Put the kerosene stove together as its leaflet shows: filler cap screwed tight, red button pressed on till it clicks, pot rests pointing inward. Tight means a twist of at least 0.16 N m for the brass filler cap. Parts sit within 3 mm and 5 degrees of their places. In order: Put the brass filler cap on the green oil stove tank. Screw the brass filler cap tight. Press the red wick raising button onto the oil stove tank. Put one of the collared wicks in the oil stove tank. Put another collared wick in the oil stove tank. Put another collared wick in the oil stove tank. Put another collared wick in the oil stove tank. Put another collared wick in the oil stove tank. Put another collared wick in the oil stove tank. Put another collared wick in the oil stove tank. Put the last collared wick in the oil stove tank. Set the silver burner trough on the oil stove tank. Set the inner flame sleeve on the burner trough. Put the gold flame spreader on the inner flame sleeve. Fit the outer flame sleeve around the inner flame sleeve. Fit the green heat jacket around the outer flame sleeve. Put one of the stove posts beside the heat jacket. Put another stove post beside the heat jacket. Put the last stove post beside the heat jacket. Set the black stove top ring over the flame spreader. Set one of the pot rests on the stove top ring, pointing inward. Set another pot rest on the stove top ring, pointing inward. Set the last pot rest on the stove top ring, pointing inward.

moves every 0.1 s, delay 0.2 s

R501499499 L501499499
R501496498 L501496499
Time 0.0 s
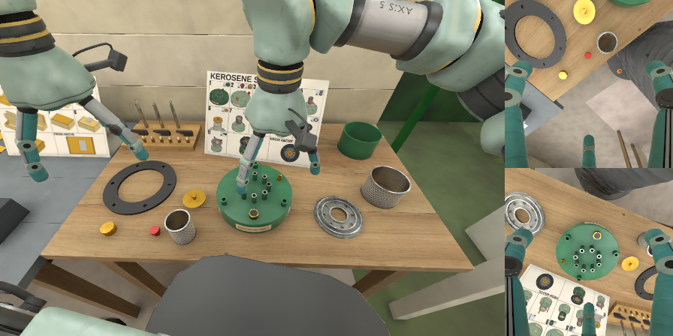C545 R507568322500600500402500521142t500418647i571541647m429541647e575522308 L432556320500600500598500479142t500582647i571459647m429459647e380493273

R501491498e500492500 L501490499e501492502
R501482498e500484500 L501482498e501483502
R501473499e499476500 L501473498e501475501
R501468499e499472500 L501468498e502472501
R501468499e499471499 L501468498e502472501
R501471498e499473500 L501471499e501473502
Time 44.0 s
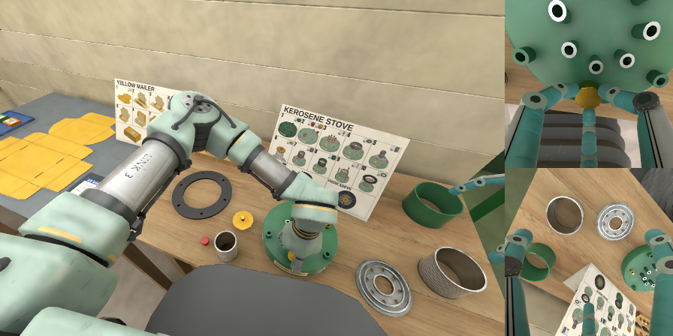C545 R613586298500600500402500522142t500418647i571541647m429541647e640542235 L527639306500600501599500511030t500522647i521489648m479488648e470552336

L498500500500571500500i495503498
L498500500500570500500t500496499i495502498m507502497
L498500500500570500500m508502497
L498500500500570500500i496503498
L498501499499570501500t500495498
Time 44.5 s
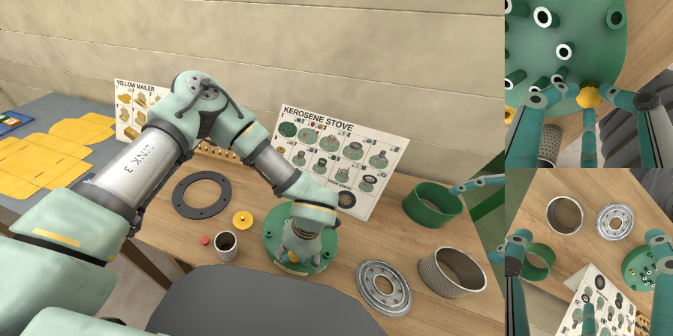C545 R613586298500600500402500522142t500418647i571541647m429541647e640542235 L527639306500600501560500420029t500523647i518489647m480489647e474543334

L498500500500570501500t500494498m508503497
L498500500500570500500
L498500500500571500500t500494498
L498500500500571500500
L498500500500570500500t500493498
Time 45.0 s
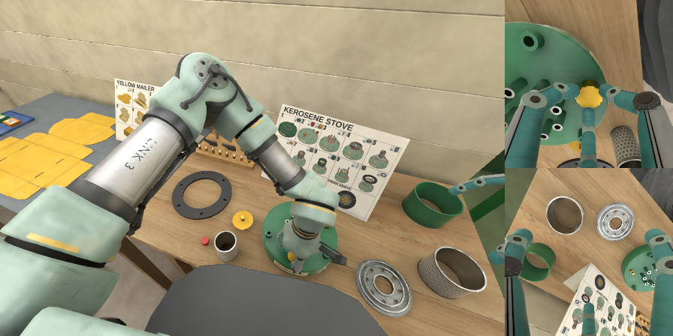C545 R613586298500600500402500522142t500418647i571541647m429541647e640542235 L527639306500600500462500407029t500523647i520489647m481488647e478536332

L499500500500568500500i494503498m507504497
L499500500500560500500
L499500501500548501500t500493497i494503498m507505496
L499500501500531500500
Li493503498m507504497
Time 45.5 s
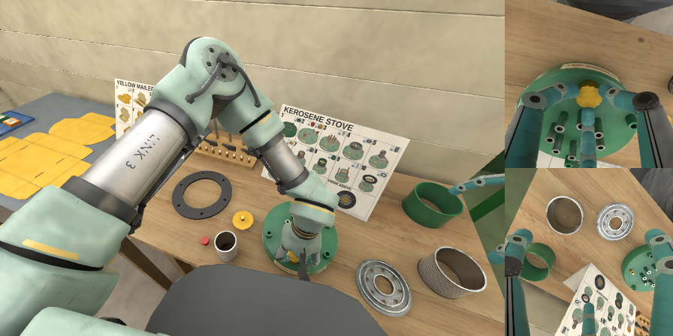C545 R613586298500600500402500522142t500418647i571541647m429541647e640542235 L527639306500600500402500478028t500522647i520489647m481489647e481531329

hold
Li493504497
Li493505497
hold
L499497500t500504499i501500498m498498499
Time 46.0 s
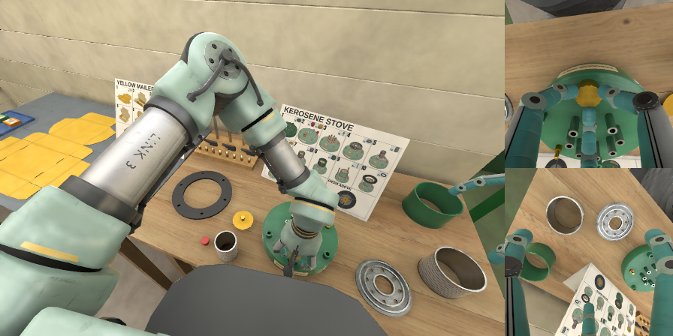C545 R613586298500600500402500522142t500418647i571541647m429541647e640542235 L527639306500600500400500498027t500521646i520488647m482490646e482531329

L499491500t500508498i505498497m494495499
L499488500500496500500t500510499i506498498m492494500
L498489499500489500500t500508500i507496500m491495501
L498494498500479500500t500504502i505497502
L498497498500470500500m496499501
L499499499500459500500i502499501
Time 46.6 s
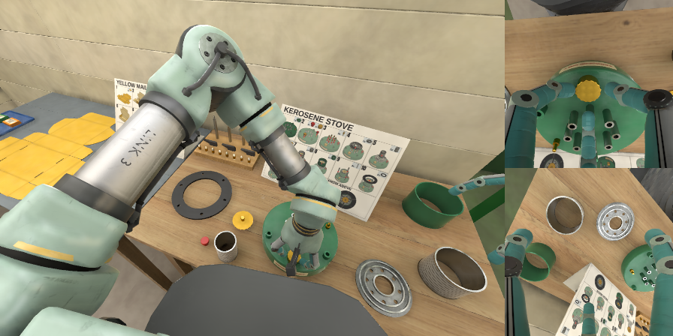C545 R613586298500600500402500522142t500418647i571541647m429541647e640542235 L526636306500600500401500487046t500532646i526485645m474484646e480528328

L499499499501450500500m499500501
L499499499501443500500
L499499499501441500500
L499499499500443500500
L499499499500448500500
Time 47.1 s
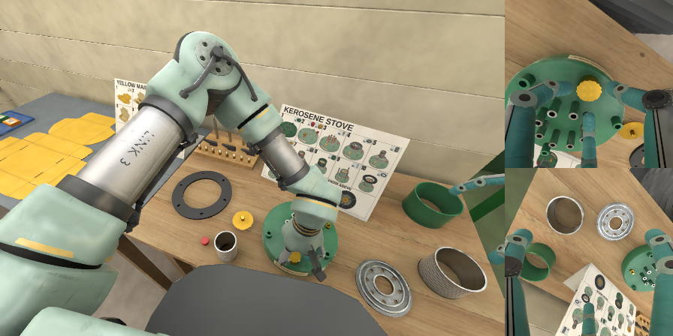C545 R613586298500600500402500522142t500418647i571541647m429541647e640542235 L527636306500600500434500425049t500532647i528484646m471484647e479531330

L498498499500455500500
L498499499501462499500
L499501499501471499500
L499503499500480500500
L499507499500488500500
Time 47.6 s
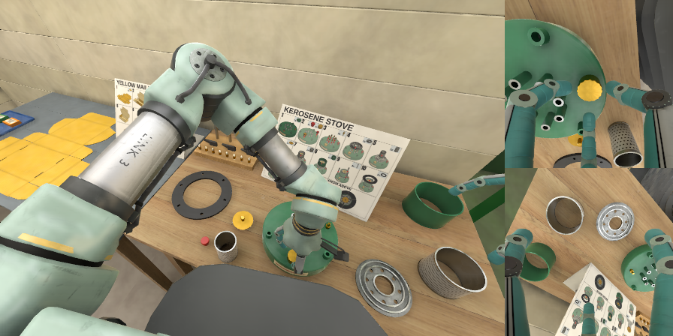C545 R613586298500600500402500522142t500418647i571541647m429541647e640542235 L526636306500600500493500400049t500532647i528484646m472484647e476535332

L499512499500494500500
L499513499t500494500i496502500m505502500
L499509499
Lt500494500m505503500
Lt500494500i496502501m505503500
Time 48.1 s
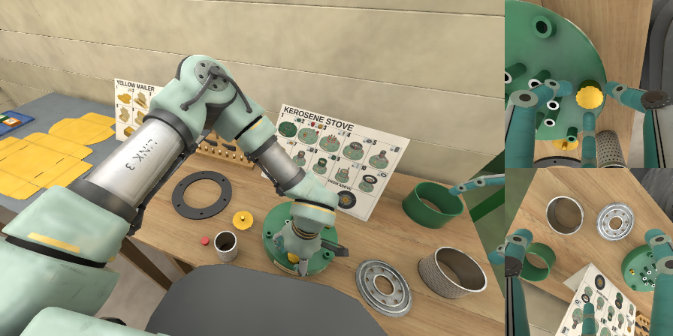C545 R613586298500600500402500522142t500418647i571541647m429541647e640542235 L527640306500600500504500400042t500528647i526485646m475485647e477539332

Lt500499500m505503500
Li496502500m505503500
Li495503499m505503499
Li495503499m500500499
Lt500498499i499501499m502501499
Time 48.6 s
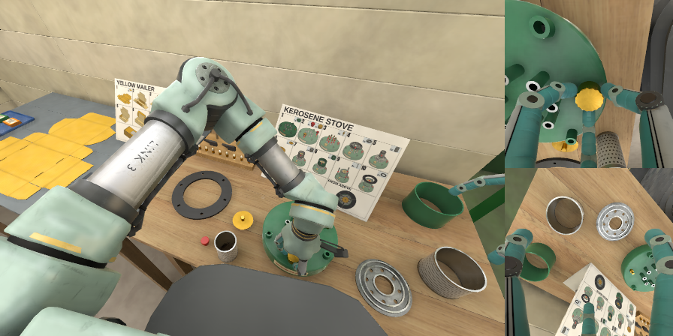C545 R613586298500600500402500522142t500418647i571541647m429541647e640542235 L527641306500600500504500400033t500526647i521488647m480489647e477539332

Lt500489496i489506495m513507494
L498500499t500482492i480511489m522512488
Lt500482492i479512489m523513488
hold
Lm521512488
Li480511489
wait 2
L499500499500506500500
L499500499500513500500
L499500499500519500500t500481491i477513487m523514486
L499500499500521500500t500479490i475515485m527514484
